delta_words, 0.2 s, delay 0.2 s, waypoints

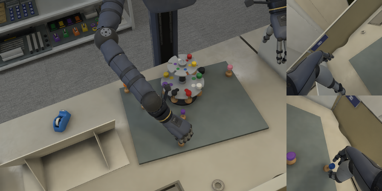R 52 971 573, 0 100 0, 91 0 -42, 18, tips 14 24 124, 15 70 126, 6 44 74, -10 41 66, -22 39 60. L 405 743 784, 0 100 0, -21 0 98, 96, tips 15 12 123, 21 -106 124, 4 -106 125, -13 -107 122, -28 -104 102. Camera 1045, -8 77 63, 99 10 0

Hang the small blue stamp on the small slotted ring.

R down 1 close 10t500506501i500490500m500500499r500500500l501500499 L right 0
